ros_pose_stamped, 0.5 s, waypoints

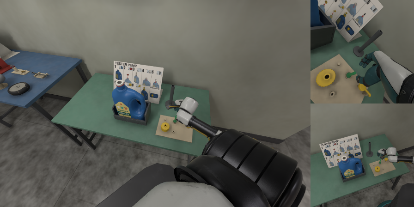R 368 -469 131, 0 0 -100, 84 -54 0, 34, tips 15 22 125, 23 71 126, 6 71 125, -10 40 66, -21 39 60. Base. Head -36 49. Camera 57 -52 804, 52 -39 -76, -59 -81 0
pose: {position: {x: 0.3678, y: -0.4688, z: 0.1306}, orientation: {x: -0.877, y: -0.481, z: 0.000, w: 0.002}}
gripper: {position: 0.0338}
thumb: {thumb_x: 0.0145, thumb_y: 0.0225, thumb_z: 0.1246}
index: {index_x: 0.0233, index_y: 0.0714, index_z: 0.1256}
middle: {middle_x: 0.0064, middle_y: 0.0713, middle_z: 0.1253}
ring: {ring_x: -0.0098, ring_y: 0.0402, ring_z: 0.0660}
little: {little_x: -0.0214, little_y: 0.0388, little_z: 0.0596}
base: {forward: 0.0000, left: 0.0000, turn_left: 0.000}
head: {pan: -0.634, tilt: 0.855}

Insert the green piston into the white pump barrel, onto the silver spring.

pose: {position: {x: 0.3675, y: -0.4683, z: 0.1142}, orientation: {x: -0.877, y: -0.481, z: 0.000, w: 0.001}}
thumb: {thumb_x: 0.0146, thumb_y: 0.0226, thumb_z: 0.1246}
middle: {middle_x: 0.0063, middle_y: 0.0712, middle_z: 0.1253}
ring: {ring_x: -0.0098, ring_y: 0.0401, ring_z: 0.0660}
little: {little_x: -0.0212, little_y: 0.0388, little_z: 0.0596}
